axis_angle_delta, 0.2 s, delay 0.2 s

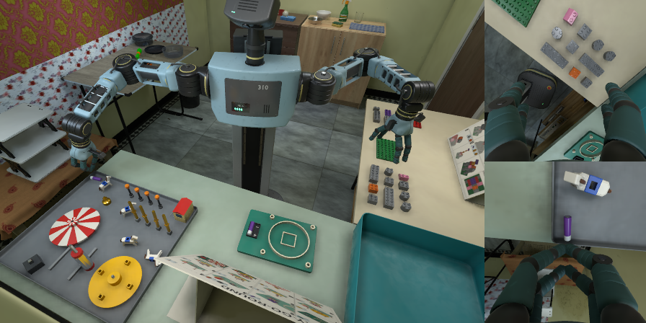R 279 -643 856, -5 -29 -95, 99 -16 0, 0, tips 19 -5 131, 19 6 131, -19 5 131, -19 -6 131. L 168 504 978, 0 -1 -100, 92 39 0, 112, tips 19 66 131, 19 -66 131, -19 -66 131, -19 66 131. Base. Camera 932 52 1575, -72 -8 -69, -11 99 1

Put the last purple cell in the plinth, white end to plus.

right position: 0.2 -0.2 -1.1; rotation: -0.98 -0.08 0.21 0.5; thumb: 0.0 1.0 -0.5; index: 0.0 -1.8 -0.9; middle: 0.0 -1.4 -0.8; ring: 0.0 1.4 -0.7
left position: 0.0 0.0 0.0; rotation: -0.06 1.00 0.02 0.1; thumb: 0.0 0.0 0.0; ring: 0.0 0.0 0.0
base: 0.0 0.0 0.0
